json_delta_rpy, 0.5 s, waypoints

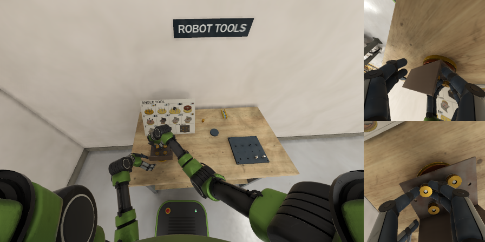R 514 183 70, 0 0 -100, -19 -98 0, 15, tips 0 -16 145, 12 16 146, -12 16 147. L 393 210 86, 17 -61 -77, 76 58 -29, 69, tips 0 44 145, 12 -42 146, -12 -42 147. Base. Head 0 52. Camera 109 2 887, 62 0 -79, 0 -100 0

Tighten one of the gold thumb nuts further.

{"right": {"position": {"x": -0.8, "y": -0.1, "z": 2.1}, "rotation": {"roll": 0.4, "pitch": 0.2, "yaw": -10.3}, "grip": 0.00, "thumb": {"thumb_x": 0.0, "thumb_y": 17.3, "thumb_z": -7.8}, "index": {"index_x": 0.0, "index_y": -13.0, "index_z": -5.0}, "middle": {"middle_x": 0.0, "middle_y": -14.8, "middle_z": -5.5}}, "left": {"position": {"x": -0.1, "y": 0.0, "z": 0.1}, "thumb": {"thumb_x": 0.0, "thumb_y": -1.0, "thumb_z": 0.0}, "index": {"index_x": 0.0, "index_y": -0.4, "index_z": 0.0}, "middle": {"middle_x": 0.0, "middle_y": -0.4, "middle_z": 0.0}}, "base": {"forward": 0.2, "left": 0.0, "turn_left": 0.0}, "head": {"pan": -0.1, "tilt": 0.0}}
